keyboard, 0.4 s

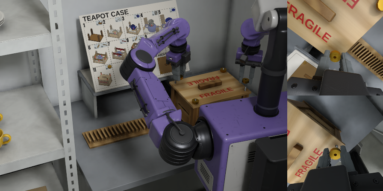R 402 927 1559, 0 100 0, 96 0 -27, 26. L 146 927 1588, 10 99 12, -62 15 -77, 26. Base. Camera 1133, 0 54 84, 100 -1 0

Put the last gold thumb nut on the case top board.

R> d1 f1 w1 x25 L> f1 w1 x26
